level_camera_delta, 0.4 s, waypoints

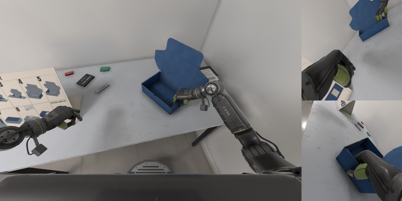R 165 579 372, -8 100 4, -92 -9 38, 6, tips 15 38 125, 23 63 127, 4 55 126, -12 55 122, -41 65 108. L -336 501 240, 18 94 30, -49 34 -80, 0, tips 21 -44 80, 17 -48 124, 6 -44 75, -10 -40 67, -22 -39 60. Base. Head 0 55. Camera 1419, 0 82 57, 100 0 0

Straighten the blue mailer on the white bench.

R500501500500500500494t497513495i500494498m500494497r500499500l500501501 L500500500t501500500i500500500m500500500r500500500l500500500 B500500500
